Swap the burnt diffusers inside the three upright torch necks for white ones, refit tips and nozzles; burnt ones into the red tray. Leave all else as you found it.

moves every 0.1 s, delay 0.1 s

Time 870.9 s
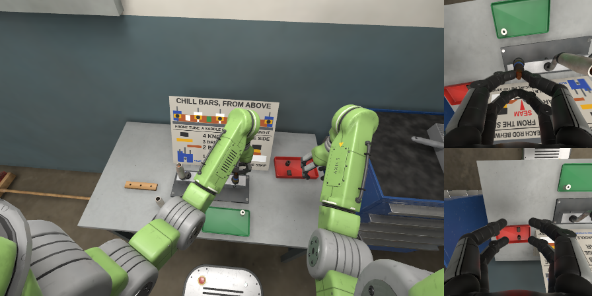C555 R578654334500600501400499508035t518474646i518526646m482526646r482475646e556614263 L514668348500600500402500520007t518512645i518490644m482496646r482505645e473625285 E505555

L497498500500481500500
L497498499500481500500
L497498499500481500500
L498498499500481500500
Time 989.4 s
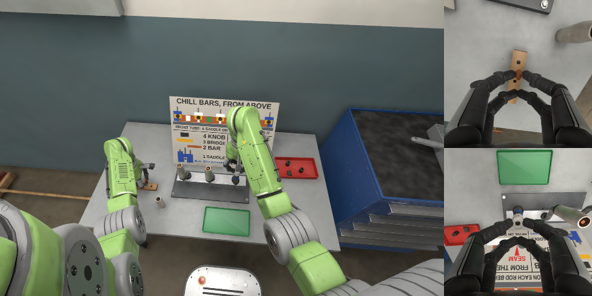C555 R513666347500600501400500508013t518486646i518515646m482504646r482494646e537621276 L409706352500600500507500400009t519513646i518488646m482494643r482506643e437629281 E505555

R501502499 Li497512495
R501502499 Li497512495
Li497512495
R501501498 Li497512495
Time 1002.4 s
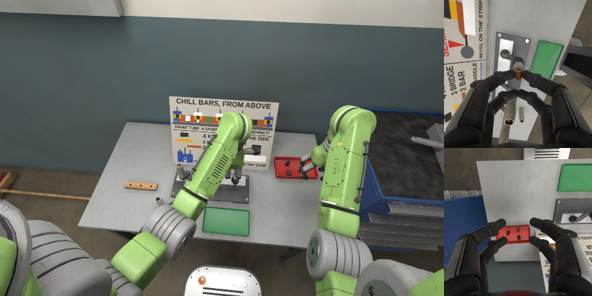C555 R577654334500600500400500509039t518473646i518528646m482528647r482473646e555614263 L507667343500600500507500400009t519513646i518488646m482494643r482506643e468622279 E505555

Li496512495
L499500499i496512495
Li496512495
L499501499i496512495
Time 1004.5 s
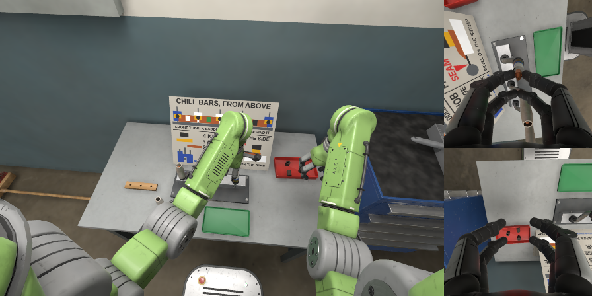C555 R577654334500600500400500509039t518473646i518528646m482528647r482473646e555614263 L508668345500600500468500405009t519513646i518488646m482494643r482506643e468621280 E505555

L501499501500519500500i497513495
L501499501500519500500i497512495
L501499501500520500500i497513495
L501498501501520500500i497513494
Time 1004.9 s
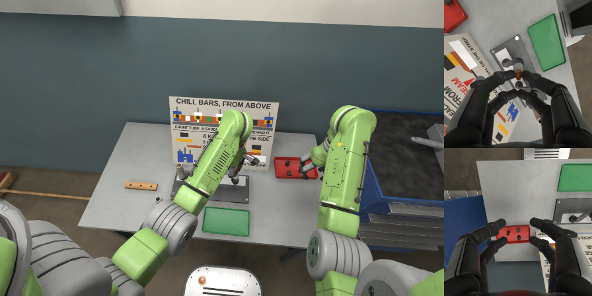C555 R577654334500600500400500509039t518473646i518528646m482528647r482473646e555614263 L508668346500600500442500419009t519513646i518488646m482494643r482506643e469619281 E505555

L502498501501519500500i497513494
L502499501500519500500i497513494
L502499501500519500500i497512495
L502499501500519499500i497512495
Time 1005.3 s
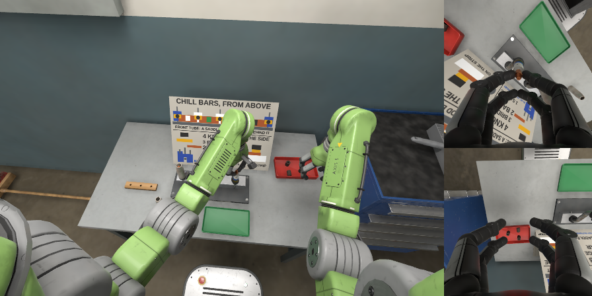C555 R577654334500600500400500509039t518473646i518528646m482528647r482473646e555614263 L509668347500600500420500440009t519513646i518488646m482494643r482506643e470618282 E505555

L502499500500519499500i497512495
L502499500500519500500i497512495
L503499499500520500500i497512495
L503499499500520500500i497512495
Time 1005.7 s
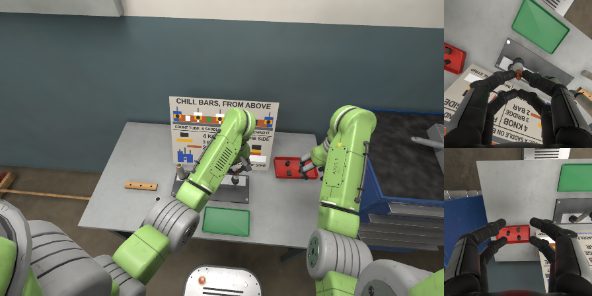C555 R577654334500600500400500509039t518473646i518528646m482528647r482473646e555614263 L511668348500600500406500465009t519513646i518488646m482494643r482506643e470617282 E505555

L502499499500519500500i497512495
L502499499500519500500i497512495
L502499499500519500500i497512495
L502499499500519500500i497512495
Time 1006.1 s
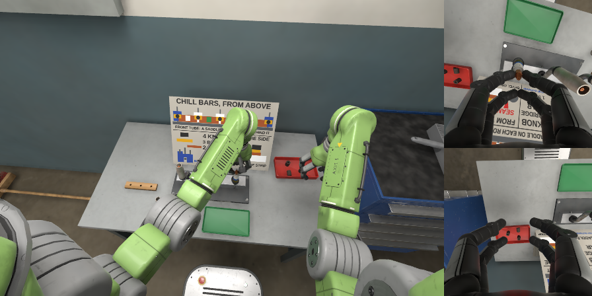C555 R577654334500600500400500509039t518473646i518528646m482528647r482473646e555614263 L512668348500600500400500495009t519513646i518488646m482494643r482506643e471616283 E505555

L502499498500519500500i497512495
L502499498500519500500i497512495
L502499498500519500500i497512495
L502499497500520500500i497512495
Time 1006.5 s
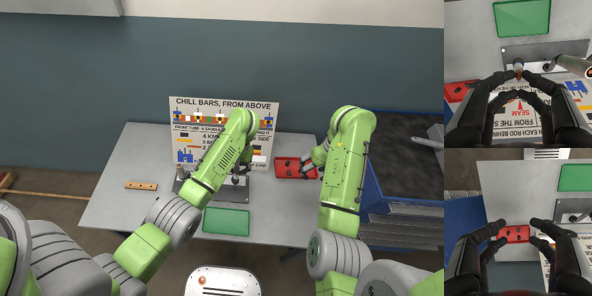C555 R577654334500600500400500509039t518473646i518528646m482528647r482473646e555614263 L513668348500600500403500524009t519513646i518488646m482494643r482506643e471614283 E505555

L502499497500520499500i497512495
L501499497500519499500i497512495
L501499497500519500500i497512495
L502499497500519500500i497512495
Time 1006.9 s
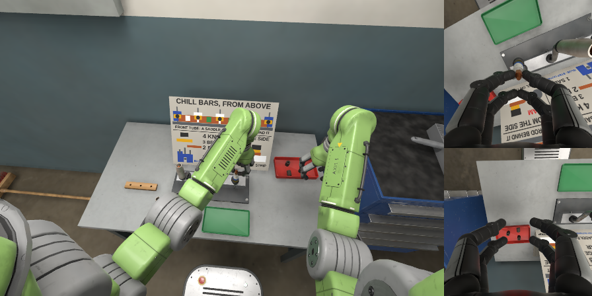C555 R577654334500600500400500509039t518473646i518528646m482528647r482473646e555614263 L515668347501600500414501551009t519513646i518488646m482494643r482506643e472613283 E505555

L502499497500519500500i497512495
L501499496500519500500i497512495
L501499496500519500500i497512495
L501499496500519500500i497512495
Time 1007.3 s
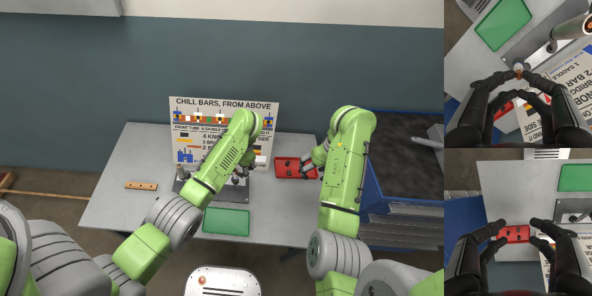C555 R577654334500600500400500509039t518473646i518528646m482528647r482473646e555614263 L516668346500600500433500574009t519513646i518488646m482494643r482506643e472612282 E505555

L501499496500519500500i497512495
L500499496500519500500i497512495
L500499495500519500500i497512495
L500499496500519500500i497512495
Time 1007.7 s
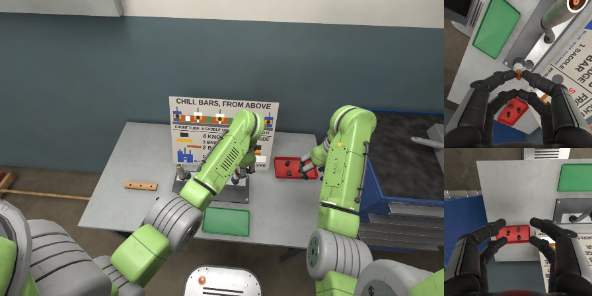C555 R577654334500600500400500509039t518473646i518528646m482528647r482473646e555614263 L516668345500600499457500590009t519513646i518488646m482494643r482506643e472611282 E505555

L500499496500520500500i497512495
L500499496500520500500i497512495
L500500496500519500500i497512495
L499500496500519500500i497512495
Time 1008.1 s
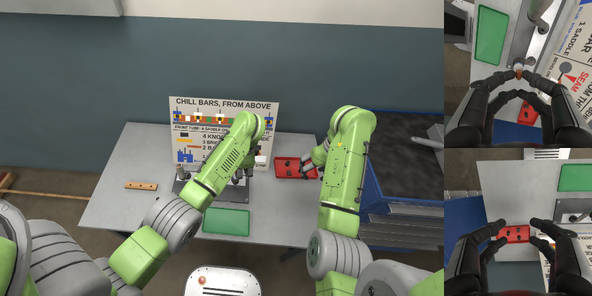C555 R577654334500600500400500509039t518473646i518528646m482528647r482473646e555614263 L517668344500600499486501599009t519513646i518488646m482494643r482506643e472611281 E505555

L499499496500519500500i497512495
L499499496500519500500i497512495
L499500495500519500500i497512495
L499499495500519499500i497512495
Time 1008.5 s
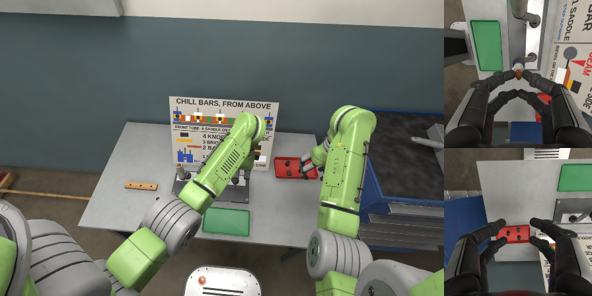C555 R577655334500600500400500509039t518473646i518528646m482528647r482473646e555614263 L517668342500600499515501599009t519513646i518488646m482494643r482506643e472610280 E505555

L498499495500519499500i497512495
L498499496500519500500i497512495
L498499496500519500500i497511495
L498500496500519500500i497511495
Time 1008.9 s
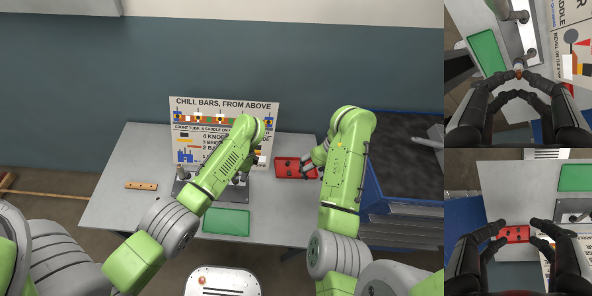C555 R577654334500600500400500509039t518473646i518528646m482528647r482473646e555614263 L516668341500600500543500590009t519513646i518488646m482494643r482506643e471609278 E505555

L498500496500520500500i497511495
L497500496500520500500i497511495
L497500496500519500500i497512495
L497500497500519500500i497511495
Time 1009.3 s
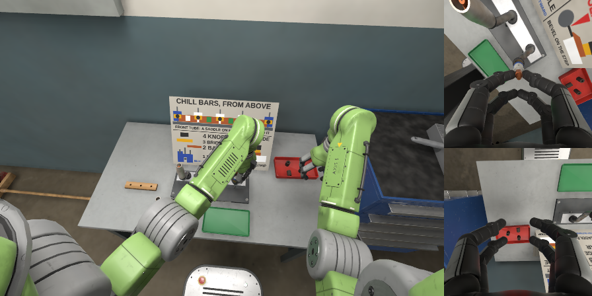C555 R577654334500600500400500509039t518473646i518528646m482528647r482473646e555614263 L516668340500600500568500573009t519513646i518488646m482494643r482506643e470608277 E505555

L497500497500519500500i497511495
L496500497500519500500i497511496
L496500497500519500500i497512496
L496500497500519500500i497511496
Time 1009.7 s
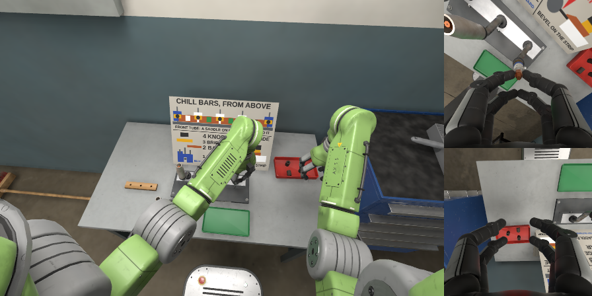C555 R577654334500600500400500509039t518473646i518528646m482528647r482473646e555614263 L514668339500600500586500550009t519513646i518488646m482494643r482506643e469607276 E505555

L496500497500519500500i497511495
L496500498500519500500i497511495
L496500498500519500500i497511495e499505500
L496500498500519500500i497511495e499505500
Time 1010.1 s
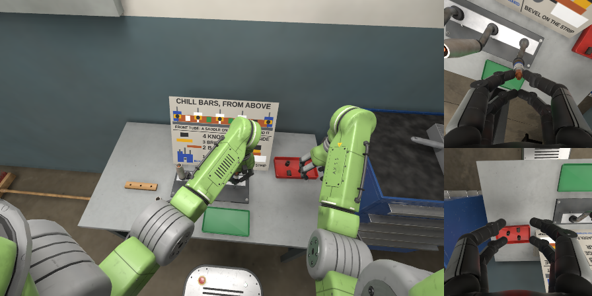C555 R577654334500600500400500509039t518473646i518528646m482528647r482473646e555614263 L513668338500600500597500523009t519513646i518488646m482494643r482506643e468606276 E505555

L496500499500520500500i497511496e499501500
L496500499500520500500i497511496e499499501
L496500499500519500500i497511496e499500501
L496500500500519500500i497512495
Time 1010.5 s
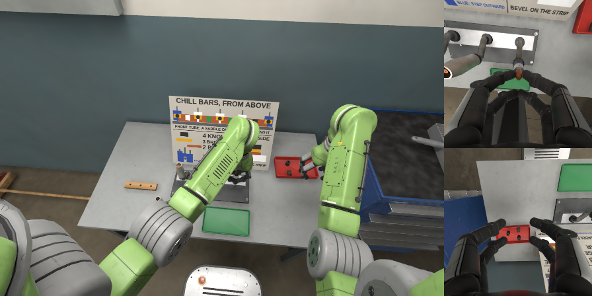C555 R577654334500600500400500509039t518473646i518528646m482528647r482473646e555613264 L511668338500600500600500493009t519513646i518488646m482494643r482506643e468607275 E505555

L496500499500519500500i497512495
L496500499500519500500i497512495
L496500500500519500500i497512495
L496499500499516500500i497512496
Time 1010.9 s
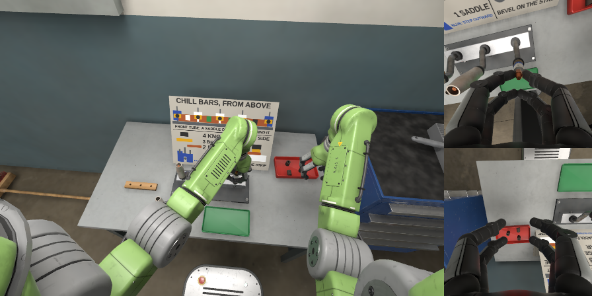C555 R577654334500600500400500509039t518473646i518528646m482528647r482473646e555613264 L510668339500600500594500465009t519513646i518488646m482494643r482506643e467606275 E505555

L497500500500512500500i497511496
L498500499500507500500i497511495
L498500499500503500500i497511495
L499500499i497512495
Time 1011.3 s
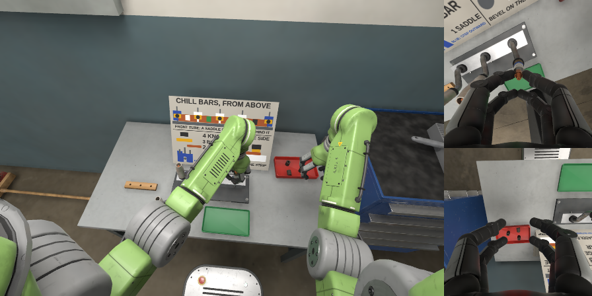C555 R577654334500600500400500509039t518473646i518528646m482528647r482473646e555613264 L509668339500600500585500448009t519513646i518488646m482494643r482506643e467605275 E505555

Li497511496
Li497511496
Li497511495
Li497511495
Li497511495
Lt500492497i498510496
Lt500497498i499505498m500502499r500498499
Lt500501500i500500501m500499500r500501500
Lt500501500i500499500
Lt500502500i500498500m500498500r500502500
Lt500502500i500498499m500498500r500502500
Lt500504500i500496500m500496500r500504500
L499499499i500496500m500494501r500506501
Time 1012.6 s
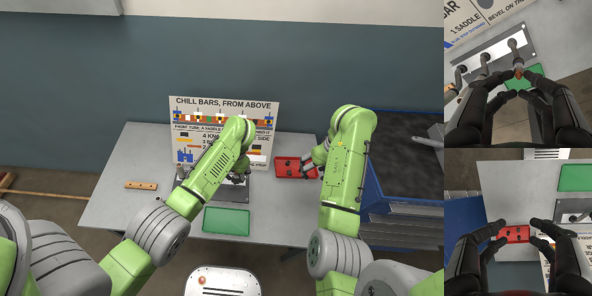C555 R577654334500600500400500509039t518473646i518528646m482528647r482473646e555613264 L509668339500600500585500447014t519516646i518486646m482491643r482508644e467605275 E505555

Li500496501m500492502r500508502
Lm500493502r500507502
Lt499501501m500495502r500506502
L500499499500497500500i500499500m500497501
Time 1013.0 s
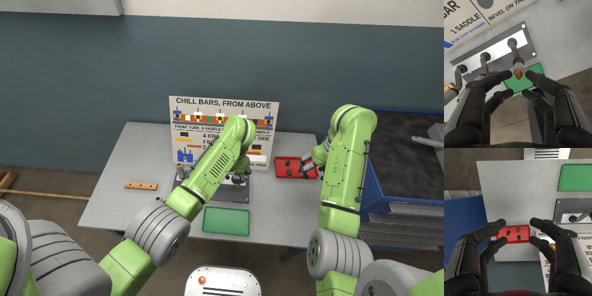C555 R577654334500600500400500509039t518473646i518528646m482528647r482473646e555613264 L509668339500600500585500447022t519519646i518482646m482484645r482516645e467605275 E505555

Re500499501 L501499499500493500500i500499500m500498501e501507501
L502499498500488500500i500499500
L502499497500483500500
L502499498500481500500m500499500
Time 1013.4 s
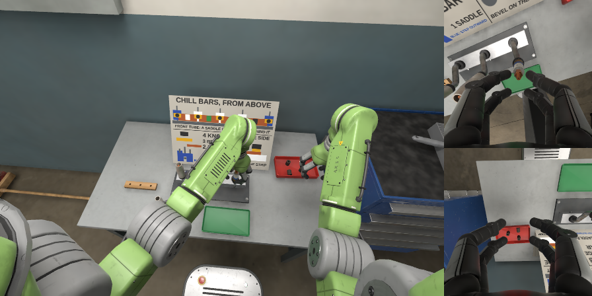C555 R577653334500600500400500509039t518473646i518528646m482528647r482473646e555612264 L510667339500600500590500456024t518520647i518481647m482481646r482519646e467606275 E505555

L502501498500481500500r500501500
L502500499501481500500
L502499499500481500500
L502499499500481500500
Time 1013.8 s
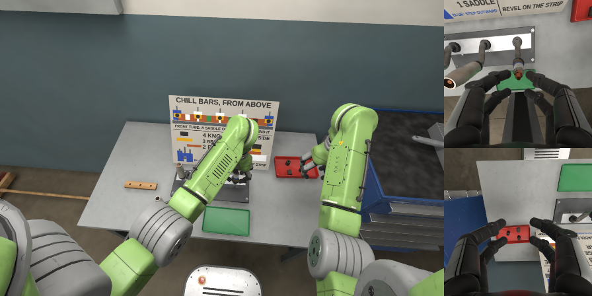C555 R577653334500600500400500509039t518473646i518528646m482528647r482473646e555612264 L511667339499600500599501484024t518520647i518480647m482480646r482520646e467608275 E505555

L502499499500480500500
L502500499500481500500
L503500499500481500500
L502500499500481500500
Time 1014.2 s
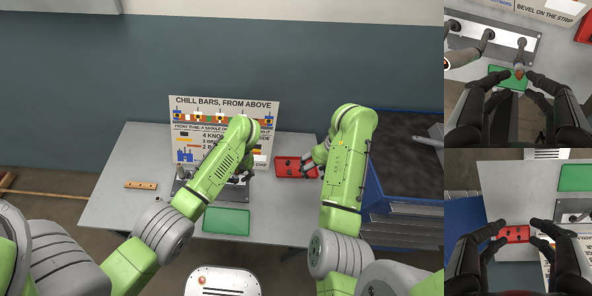C555 R577653334500600500400500509039t518473646i518528646m482528647r482473646e555612264 L512667338499600500599501514024t518520647i518480647m482480646r482520646e468609276 E505555

L502499500501481500500
L502499500501481500500
L502499500500481499500
L502499501500481499500
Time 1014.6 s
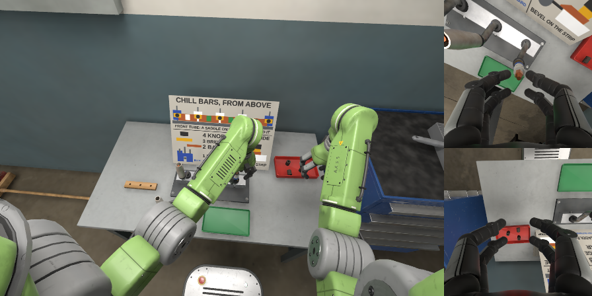C555 R577653334500600500400500509039t518473646i518528646m482528647r482473646e555612264 L514667339499600500591501542024t518520647i518480647m482480646r482520646e469611276 E505555

L502499501500480500500
L501499500500480500500
L501500500500481500500
L501499502500481500500
